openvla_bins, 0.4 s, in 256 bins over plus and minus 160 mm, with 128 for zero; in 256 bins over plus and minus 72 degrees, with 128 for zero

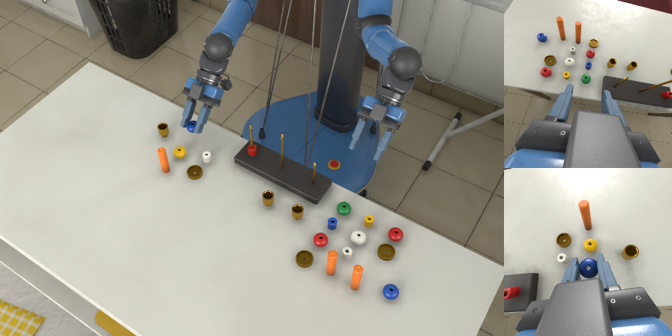R -163 -115 1573, -34 92 19, -85 -38 35, 34. L 273 -43 1388, -37 91 20, -82 -42 38, 54. Camera 1217, -4 -62 -78

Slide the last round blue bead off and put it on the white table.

127 146 152 128 128 129 84 128 128 128 128 128 128 147
